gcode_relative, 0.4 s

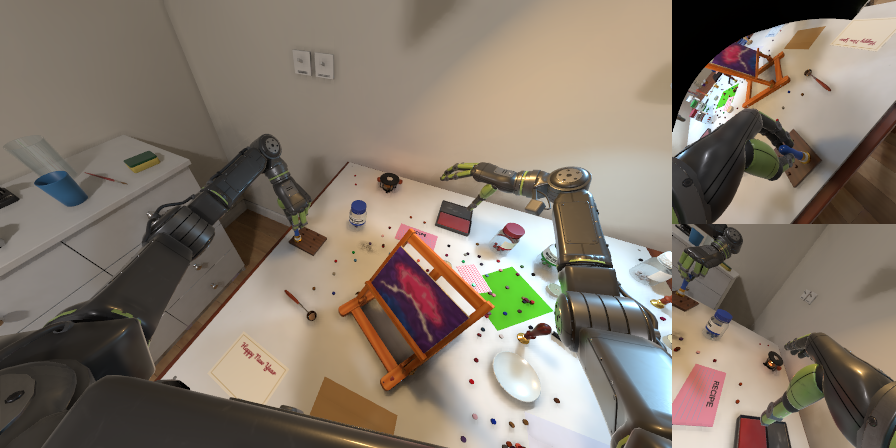R 659 -250 167, 28 41 -87, 48 73 50, 96, tips 15 -12 123, 21 106 124, 4 106 125, -13 107 122, -28 104 102. L 525 214 89, 1 1 -100, 60 80 1, 6, tips 16 -36 123, 24 -56 125, 6 -56 125, -10 -43 56, -22 -42 51. Base. Head 10 48. Camera 101 13 592, 66 12 -74, 17 -98 0

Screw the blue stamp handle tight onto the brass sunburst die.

T1 G91 G1 X0.3 Y0.2 Z-0.2
T2 G91 G1 X0.1 Y0.0 Z4.0 A-0.3 B-0.1 C-0.1 S0.0
